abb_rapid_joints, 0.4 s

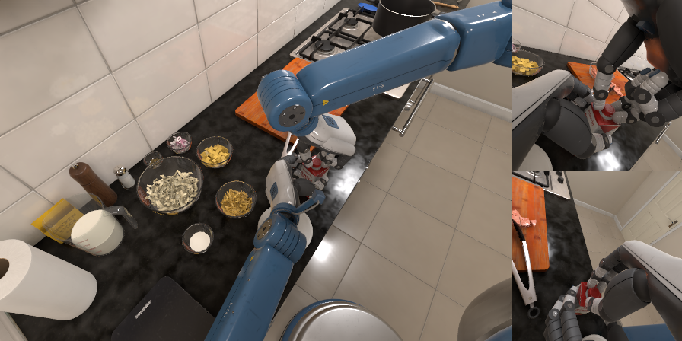R joints 79 -9 -103 86 -101 115 1, 534 164 142, 1 1 -100, 12 -99 0, 18, tips 21 45 176, 34 83 177, 8 85 178, -15 61 79, -31 60 72. L joints -24 39 -18 128 -4 -24 105, 533 165 92, 41 -79 -46, -89 -46 -1, 47, tips 23 -30 177, 30 -99 179, 6 -99 179, -17 -99 172, -40 -93 155. Torso joints 588. Camera 145 383 693, 57 -8 -82, -14 -99 0
T_ROB_R: MoveAbsJ [78.8,-9.4,-102.5,86.4,-100.5,115.5,1.4], vmax, fine, tool0;
T_ROB_R: g_MoveTo 17.6;
T_ROB_R: Set_thumb [20.8,45.0,176.5];
T_ROB_R: Set_index [34.0,82.6,177.4];
T_ROB_R: Set_middle [8.5,85.3,177.7];
T_ROB_R: Set_ring [-14.6,60.9,79.1];
T_ROB_R: Set_little [-31.4,59.8,72.3];
T_ROB_L: MoveAbsJ [-23.7,39.3,-17.8,127.5,-4.5,-24.0,104.5], vmax, fine, tool0;
T_ROB_L: g_MoveTo 47.3;
T_ROB_L: Set_thumb [22.7,-30.1,176.8];
T_ROB_L: Set_index [29.9,-98.7,179.0];
T_ROB_L: Set_middle [5.5,-98.8,178.6];
T_ROB_L: Set_ring [-17.3,-98.8,171.7];
T_ROB_L: Set_little [-39.5,-92.5,155.3];
Set_torso [588.4];

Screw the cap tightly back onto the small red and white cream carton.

T_ROB_R: MoveAbsJ [75.6,-8.5,-96.9,74.2,-82.6,112.9,33.9], vmax, fine, tool0;
T_ROB_R: g_MoveTo 2.7;
T_ROB_R: Set_thumb [23.1,57.9,173.4];
T_ROB_R: Set_index [32.4,77.2,175.7];
T_ROB_R: Set_middle [8.4,80.2,175.9];
T_ROB_R: Set_ring [-14.4,61.0,78.8];
T_ROB_R: Set_little [-30.8,59.7,72.4];
T_ROB_L: g_MoveTo 32.8;
T_ROB_L: Set_thumb [25.3,-74.4,163.5];
T_ROB_L: Set_index [28.9,-70.9,170.8];
T_ROB_L: Set_middle [6.1,-84.1,173.6];
T_ROB_L: Set_ring [-17.4,-94.9,171.4];
Set_torso [589.3];
